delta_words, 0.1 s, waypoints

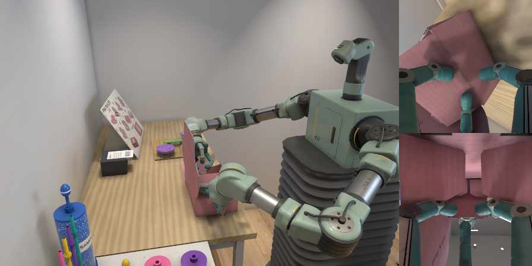R 8 582 1067, 18 39 -90, 89 -45 -1, 28, tips 0 -22 133, 20 12 135, -18 10 132. L 53 594 873, -15 70 70, 15 72 -68, 41, tips 0 30 132, 25 -12 131, -25 -12 131. Base. Camera 677, 0 38 93, 100 1 0

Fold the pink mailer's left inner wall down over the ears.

R right 1 down 12 tipnear 1 open 7t500496502i508498501m500500500 L left 3 down 9 away 14 tipnear 17 tipright 4 open 4t500500500i501496502m499497502 B500500500
